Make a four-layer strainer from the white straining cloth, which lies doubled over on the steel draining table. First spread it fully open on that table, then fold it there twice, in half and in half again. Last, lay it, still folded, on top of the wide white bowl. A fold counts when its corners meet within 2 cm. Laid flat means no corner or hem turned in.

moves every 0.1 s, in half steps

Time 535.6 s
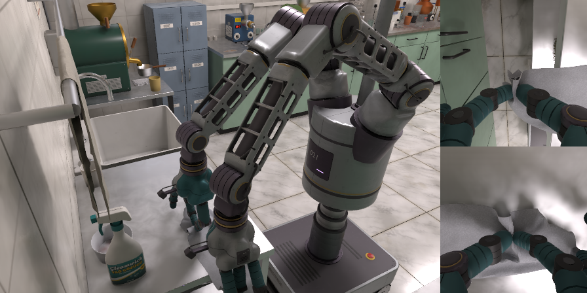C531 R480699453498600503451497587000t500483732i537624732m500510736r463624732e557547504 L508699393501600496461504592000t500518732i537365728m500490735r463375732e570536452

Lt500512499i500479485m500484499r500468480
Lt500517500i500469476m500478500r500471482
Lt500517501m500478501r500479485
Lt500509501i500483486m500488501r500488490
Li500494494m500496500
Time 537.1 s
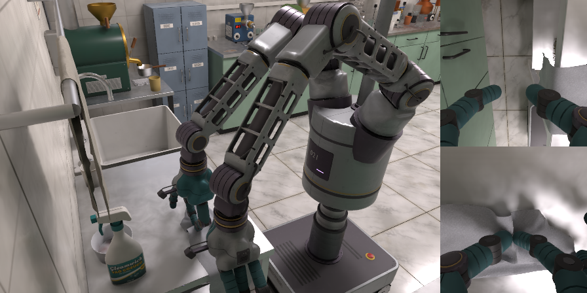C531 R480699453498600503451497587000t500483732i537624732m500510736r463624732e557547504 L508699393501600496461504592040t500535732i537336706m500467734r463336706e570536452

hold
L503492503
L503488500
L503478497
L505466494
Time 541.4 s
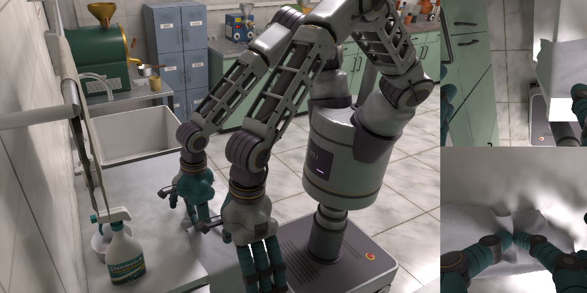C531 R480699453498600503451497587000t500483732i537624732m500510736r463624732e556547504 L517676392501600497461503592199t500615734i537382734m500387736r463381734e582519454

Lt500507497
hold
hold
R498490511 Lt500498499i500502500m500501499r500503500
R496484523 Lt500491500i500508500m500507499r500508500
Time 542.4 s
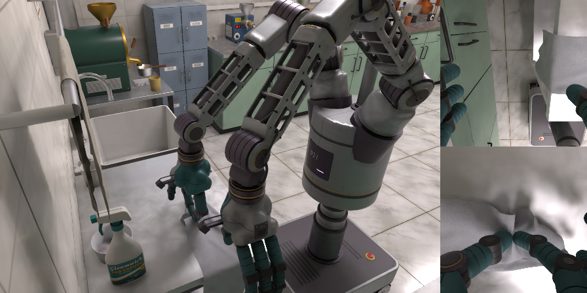C531 R477696463498600503451497587000t500483732i537624732m500510736r463624732e555541508 L517676392502600497461503592171t500603732i537404735m500404735r463404735e582519454

R489496543 L498492514t500494500i500511500m500511500r500511500
R486496546 L497492519502498501500t500492500i500511500m500511500r500511500
R485494548 L496492523t500492500i500511500m500511500r500512500
R485496551503502500500 L495492527t500491500i500511500m500511500r500512500
R484496552 L494492532502498501500t500491500i500511500m500511500r500512500
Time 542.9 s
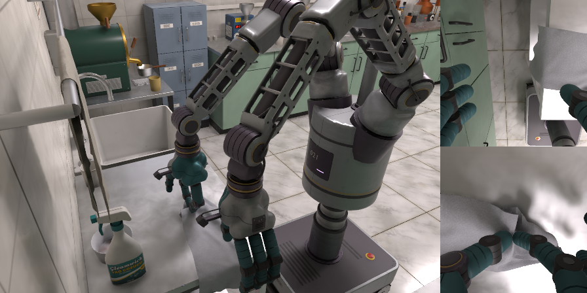C531 R473696475498600503451496587000t500483732i537624732m500510736r463624732e552538513 L515675398501600498460502591143t500592732i537421735m500421735r463422735e582517456

R484496552 L494490534t500490500i500511500m500511500r500512500
R485496553500500500500 L494490534t500490500i500511500m500512500r500512500
R487496552 L493490536503500500500t500489499i500512500m500512500r500512500
R485496551 L491492535503498500500t500489499i500512500m500512500r500512500
R485496545 L490490533t500489500i500512500m500512500r500512500
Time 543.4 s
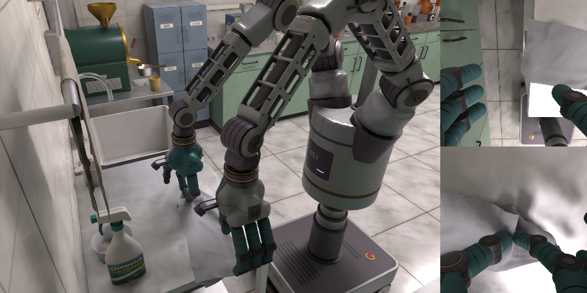C531 R469696488498600503451496587000t500483732i537624732m500510736r463624732e547534519 L513674406500600499458501591110t500577732i537438735m500439735r463440735e582515460

R488498545 L491492535502498501500t500489500i500512500m500512500r500512500
R489496540 L492494533t500489500i500512500m500512500r500512500
R490496536 L492494530t500488500i500512500m500512500r500512500
R491500532 L492496528t500488500i500513500m500512500r500512500
R491506529 L493500526t500488500i500511500m500511500r500505500
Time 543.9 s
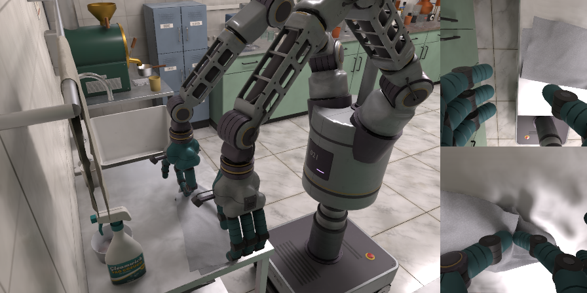C531 R466696497498600503451496587000t500483732i537624732m500510736r463624732e544532524 L511673413500600500457500590076t500561732i537457735m500457735r463458735e582513464

R493510526 L493502526t500488500i500506500m500506500r500505500
R494512522 L493502523t500488500i500504500m500504500r500503500
R498508514 L497500516t500488500
Lt500488500r500502500
Lt500498499i500502499m500502499r500502499
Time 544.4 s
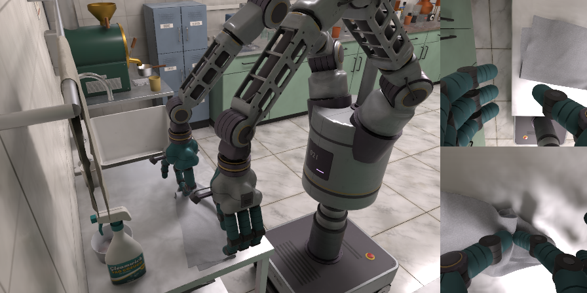C531 R465699500498600503451496587000t500483732i537624732m500510736r463624732e542533526 L509674417500600500457500590054t500544732i537462735m500462735r463462735e580513466

Lt500498500i500500499m500500499r500501500
R502496501 Lt500499500
Lt500494499i500501500m500501500r500502500
R499498502 L500498503t500491498i500504500m500504500r500504499
Lt500500501i500499501m500499501r500499500
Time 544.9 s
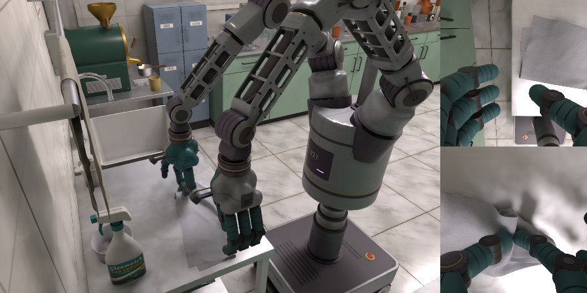C531 R464699500498600504451496587000t500483732i537624732m500510736r463624732e542534525 L509674417500600500457500590046t500539731i537465734m500465734r463465734e580513465

Lt500498500i500501500m500501500r500501500
R500498503 L502496501t500502501i500497500m500498500r500497500
L502496501r500498500
Li500498500
hold
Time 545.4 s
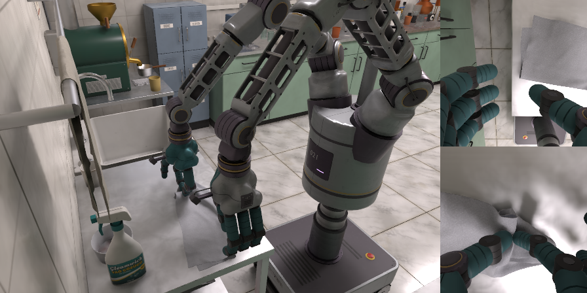C531 R464699500498600504451496587000t500483732i537624732m500510736r463624732e542534525 L509675417500600500457500590049t500540732i537462734m500463734r463462734e580514465

Rt500510496i500504498m500485493r500504498 L500496503500508500500
Rt500500498i500518491m500498496r500519490 L499494504500522500500
Rt500490499i500533481m500512498r500531481 L498494506500532500500
Rt500486500i500528483m500517499r500528482 L496492507500534500500
Rt500486501i500521485m500517501r500521485 L496492507500534500500
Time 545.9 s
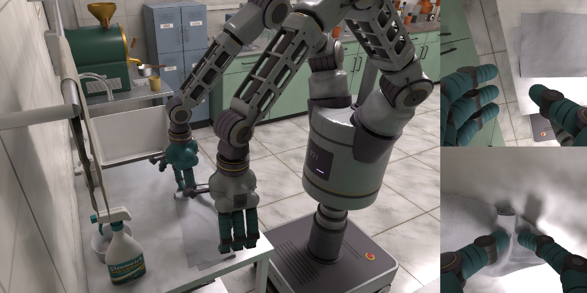C531 R464699500498600504451496587020t500474732i537655715m500522734r463655714e542534525 L509674418500600500480500598049t500540732i537462734m500463734r463462734e581513463

Rt500492500i500512490m500509501r500513490 L495492506500534500500
Rt500497500 L496494505500534500500
L495494506500536500500
L498494506500534500500
L496496507500534500500
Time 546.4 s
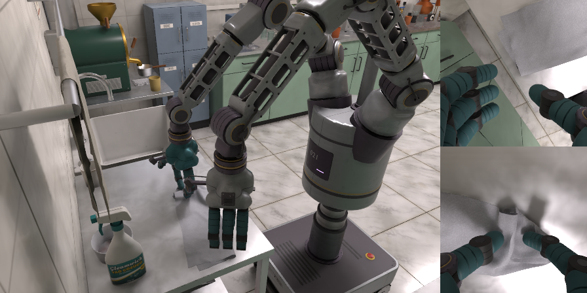C531 R464699500498600504451496587030t500469732i537664707m500527734r463664707e542534525 L507673419500600500512500599049t500540732i537462734m500463734r463462734e583514460

L496496507500534500500
L495496509500534500500
R500494503 L498496506500534500500
R500488503 L496496507502534501500
R500478506 L498496506500534500500
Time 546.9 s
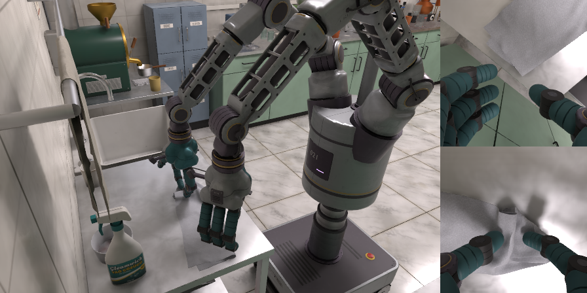C531 R464698500498600504451496587030t500469732i537664706m500527734r463664707e542533526 L506673420500600500544500590049t500540732i537462734m500463734r463462734e585514457

R499468507 L496496507500534500500
R498458511 L496496507500534500500
R495450515 L495496509500534500500
R497444516 L495496506500534500500
R494436516 L493496508500532500500
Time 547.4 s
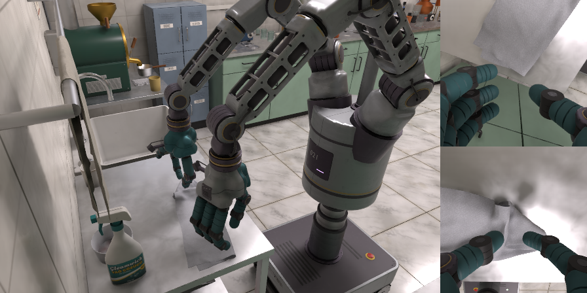C531 R463686503498600503451496587030t500469732i537664706m500527734r463664707e544526529 L504673421501600500570500571049t500540732i537462734m500463734r463462734e586515454

R494432516 L495496506499534502500
R494430516 L495496509500534503500
R495444515 L498496506500526500500
R498470509 L499496504500512500500
hold
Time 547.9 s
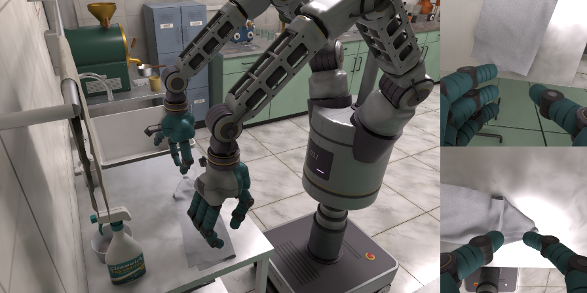C531 R462674506498600503451496587030t500469732i537664706m500527734r463664707e548518534 L503673422500600500584500554049t500540732i537462734m500463734r463462734e586516452

R500500500
hold
Rt500496502i500498502m500505502r500498502
Rt500480506i500487510m500525506r500487510
Rt500444508i500476518m500548508r500470520
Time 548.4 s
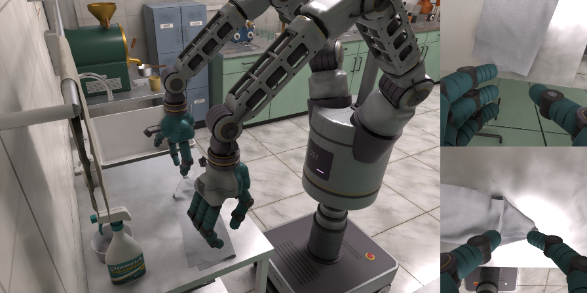C531 R462674506498600504451496587055t500459736i537657713m500542739r463657713e548519533 L503673422500600500584500555049t500540732i537462734m500463734r463462734e586516452

Rt500428502i500466522m500565504r500460524
Rt500432494i500470517m500563494r500466517
Ri500477511m500542492
R502496504t500479494i500486505m500522493
Rt500493498
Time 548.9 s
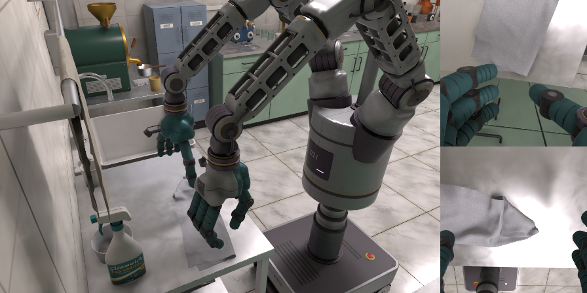C531 R462674506498600504451496587202t500384733i537619734m500615735r463617734e548519534 L503673422500600500584500555049t500540732i537462734m500463734r463462734e586516452

Rt500496499
Rt500496499
R502496501500498500500t500503499i500497500m500498500r500496501 L500496503500502500500
R502490504498488499500t500510499i500492500m500492500r500491500 L497496503500514500500
R501484508498474499500t500511499i500488500m500488500r500487500 L493496505500530500500
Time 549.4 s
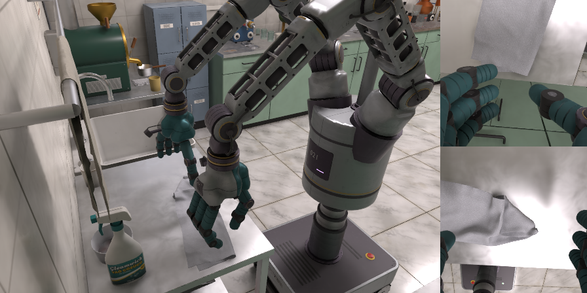C531 R462673506498600503446497584194t500389732i537611735m500610735r463610735e547519534 L503673422500600500587500549049t500540732i537462734m500463734r463462734e587516452

R498480511498468499500t500509500i500488500m500489500r500488500 L489496506500538500500
R498482511498466499500t500508500i500489500m500489500r500488500 L488498508500538500500
R499482510498466499500t500507500i500489500m500489500r500488500 L489500506500538500500
R501482511498468499500t500506500i500489500m500489500r500488500 L488500505500538500500
R502484510500468497500t500506500i500489500m500489500r500488500 L485498505499536502500
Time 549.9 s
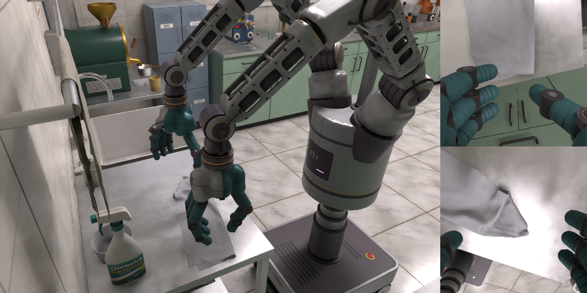C531 R461669508498600502422497563165t500399732i537592735m500592735r463591734e546514542 L499674423500600500599500515049t500540732i537462734m500463734r463462734e586519449

R501484511500468497500t500507500i500489500m500489500r500488500 L485500505499536502500
R501486508498468499500t500508500i500488500m500489500r500488500 L485502505500536500500
R499486510500468500500t500509499i500488500m500489500r500488500 L486502504500536500500
R500486506500468497500t500509499i500488500m500489500r500488500 L486500504500536500500
R500488506500468497500t500510499i500488500m500489500r500488500 L485502505500536503500
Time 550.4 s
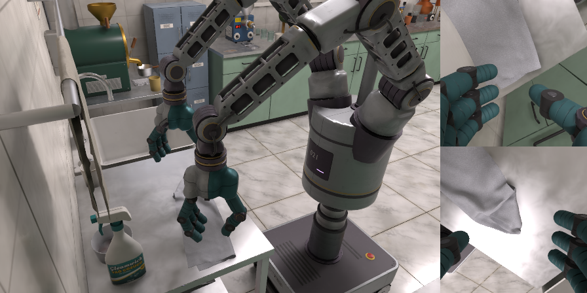C531 R461666510499600501407499536136t500412732i537574735m500576735r463573734e544512548 L495675424501600500598499480049t500540732i537462734m500463734r463462734e585523446

R499488507498468499500t500510500i500488500m500488500r500488500 L482502506500536503500
R501490508498468499500t500511500i500488500m500488500r500488500e489506509 L483502504500536500500
R502490504498468499500t500512500i500488500m500488500r500488500e488508508 L483502504500536500500
R503494503501468498500t500512500i500488500m500488500r500488500 L483504504499536502500
R500496503500468500500t500511500i500488500m500488500r500488500 L483506504499536502500
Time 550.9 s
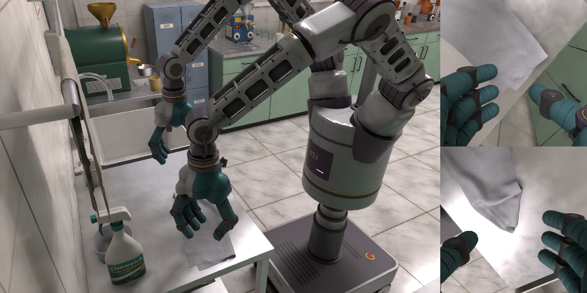C531 R461665511500600501400499505102t500427732i537556735m500558735r463555734e542511553 L490677425500600500586500448049t500540732i537462734m500463734r463462734e583527443

R500496503498468499500t500511500i500488500m500488500r500488500 L480504504499536502500
R502496504498468499500t500512500i500488500m500488500r500488500 L480506501499534502500
R502496501500468500500t500512500i500488500m500488500r500488500 L480510504502534501500
R503496503500468500500t500512500i500488500m500487500r500488500 L479514503500534500500
R503496500500466500500t500512500i500488500m500487500r500490500 L479514503499534502500
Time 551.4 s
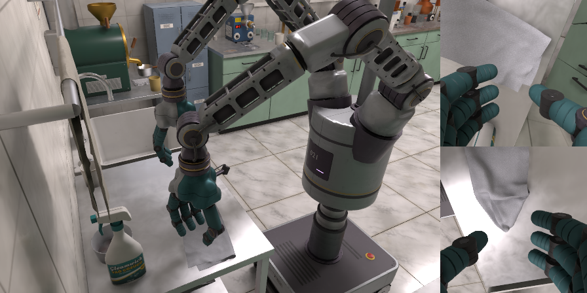C531 R461665511500600500403500474067t500444732i537538735m500539735r463536735e540511557 L484680426501600500564500423049t500540732i537462734m500463734r463462734e580534441

R500498503500466500500t500512500i500495500m500494500r500495500 L478518504499534502500
R502498501500468500500t500512500i500495500m500495500r500497500 L477520502500536503500
R502496501500468500500t500512500i500498500 L475522502500534503500
R503496503500466500500t500512500 L476522500499534502500
R502496504500466500500t500501500i500498500m500498500r500499500 L476522503499534502500
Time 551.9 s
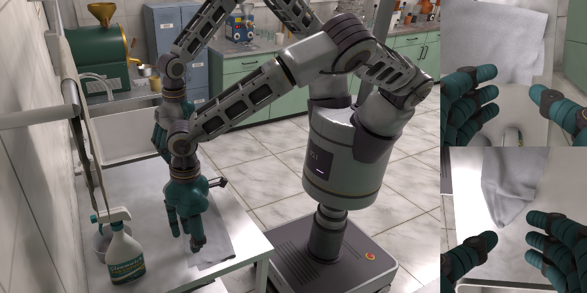C531 R461665511499600500416500445044t500461732i537532735m500532735r463532734e538512561 L477686426501600500536500407049t500540732i537462734m500463734r463462734e575543439

R502496501498468499500t500503499i500497499m500497499r500497499 L475522502499532502500
R502496501500480497500t500504500i500500499m500500499r500499500 L483514501500520503500
Rt500503500i500499500m500499500 L496504502
R503496500500500500500t500506499i500499500m500498500r500499500
Rt500501500i500501500m500501500r500501500
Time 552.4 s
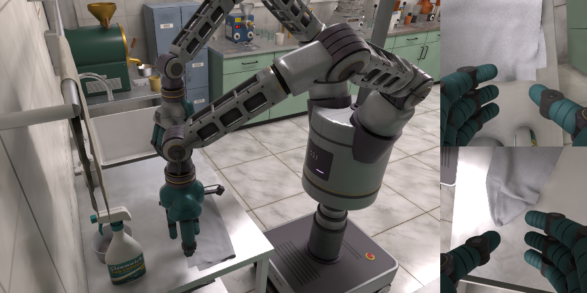C531 R461665510500600500424500435038t500464731i537530734m500530734r463531734e536512563 L474690426500600501524500403049t500540732i537462734m500463734r463462734e573548438

R503496503t500502500i500501500m500501500r500499500 L502496501499500502500
Rr500501500
L502504501
L502518501
L503530503
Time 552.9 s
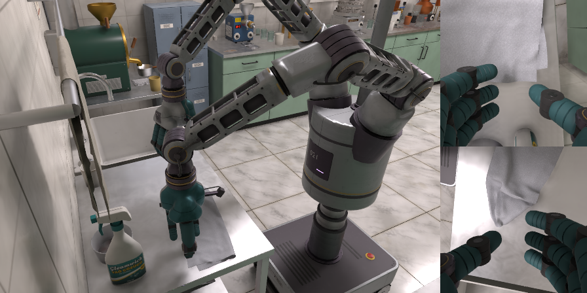C531 R461665511500600500424500435038t500465732i537531734m500531734r463531734e536512563 L474692426500600500524500403049t500540732i537462734m500463734r463462734e572549438

L502532504
L502528504
L502522501
L502518501
R502496501 L502514501
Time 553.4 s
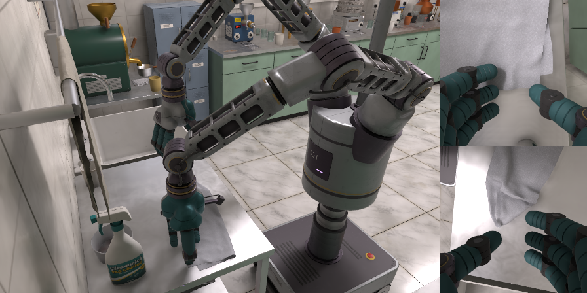C531 R461665511500600500424500435038t500465732i537531734m500531734r463532734e536512563 L474700426500600500524500403049t500540732i537462734m500463734r463462734e570554438

L503512503
L503510503
L503506503
hold
Li500500501m500499501
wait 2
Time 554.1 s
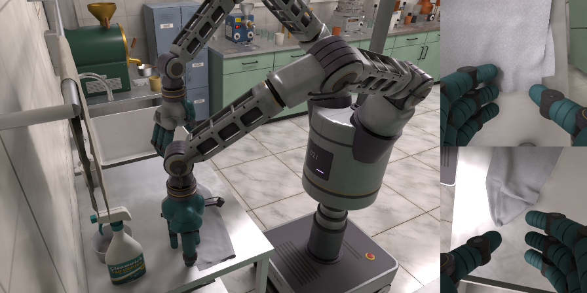C531 R461665511500600500424500435038t500465732i537531734m500531734r463532734e536512563 L474701426500600500524500403049t500541732i537463734m500463734r463462734e570555438

Lt500495500i500504500m500504500r500504500
Li500505500m500505500
hold
Lt500496500i500504500m500504500r500504500
Lt500496500i500504500m500504500r500504500
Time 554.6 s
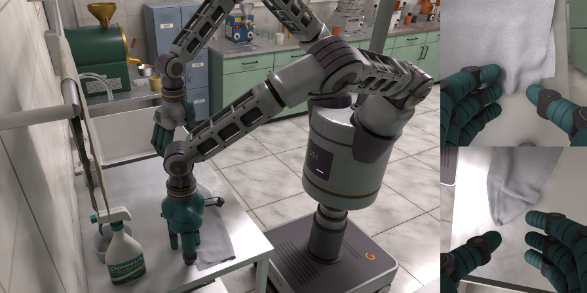C531 R461665511500600500424500435038t500465732i537531734m500531734r463532734e536512563 L474701426500600500524500403038t500535731i537468734m500469734r463467734e569555438

Lt500496500m500504500
Lt500496501i500503501m500504501r500504501
Lt500496501i500503501m500504501r500504501
Lt500496500i500504500m500504500r500504500
Lt500495500i500505500m500505500r500506500
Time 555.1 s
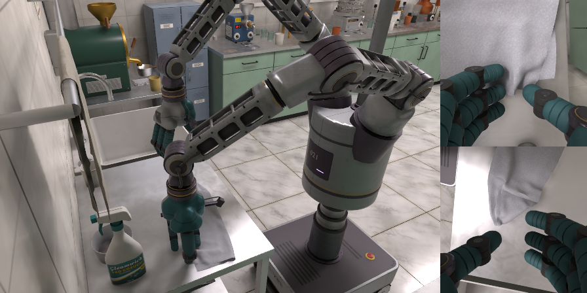C531 R461665511500600500424500435038t500465732i537531734m500531734r463532734e536512563 L474701426500600500524500403026t500529732i537474734m500475734r463473735e569555438

Lt500495500i500505500m500505500r500506500
Lm500504500r500505500
Lt500496500i500504500m500504500r500506499
Lt500496500i500504500m500504500r500506499
Lt500496501m500504501r500505500
